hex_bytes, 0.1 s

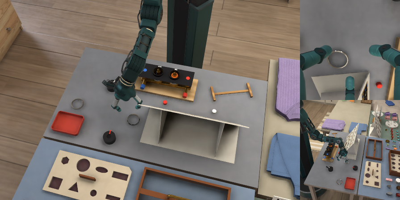R -146 1242 751, 0 100 1, 78 -1 63, 76, tips 0 -45 153, 41 24 152, -41 23 152. Base. Camera 1321, -3 85 53, 100 3 0

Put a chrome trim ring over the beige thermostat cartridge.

75E80086F8057E98348258007F08008188118007E5820800800800800
